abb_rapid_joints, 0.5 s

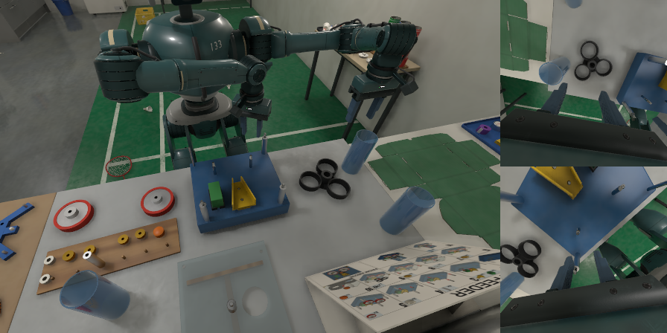R joints 108 -6 -97 100 -73 78 -40, 288 119 205, 0 1 -100, -59 -81 -1, 38. L joints 105 73 -85 98 97 -109 22, 417 412 292, 0 0 -100, -7 -100 0, 60. Torso joints 357. Base. Camera 826 -76 693, -62 22 -76, 32 95 1
T_ROB_R: MoveAbsJ [108.3,-6.5,-96.5,100.3,-73.5,78.0,-39.6], vmax, fine, tool0;
T_ROB_R: g_MoveTo 38.0;
T_ROB_L: MoveAbsJ [105.0,73.4,-84.9,98.3,97.5,-108.5,22.3], vmax, fine, tool0;
T_ROB_L: g_MoveTo 59.7;
Set_torso [357.5];
Set_base [0.0,0.0,0.0];

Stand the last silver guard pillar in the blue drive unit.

T_ROB_R: MoveAbsJ [107.7,15.6,-98.4,114.3,-76.0,79.7,-51.5], vmax, fine, tool0;
